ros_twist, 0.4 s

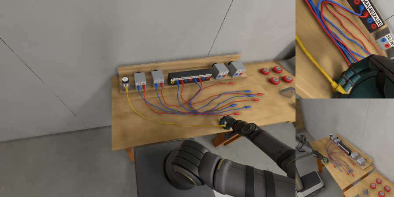R 237 -326 862, 1 -12 -99, 99 -14 2, 9, tips 13 31 103, 20 52 104, 5 52 104. Base. Head -9 55. Camera 10 147 1553, 57 -9 -82, -15 -99 0

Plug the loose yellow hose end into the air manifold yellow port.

twist: {linear: {x: 0.063, y: 0.048, z: 0.141}, angular: {x: 0.00, y: 0.00, z: 0.61}}
gripper: {position: 0.000}
thumb: {thumb_x: -0.001, thumb_y: -0.009, thumb_z: 0.003}
index: {index_x: 0.003, index_y: 0.006, index_z: 0.003}
middle: {middle_x: 0.001, middle_y: 0.005, middle_z: 0.003}
cmd_vel: {linear: {x: 0.000, y: 0.000}, angular: {z: 0.000}}
head: {pan: 0.00, tilt: 0.00}
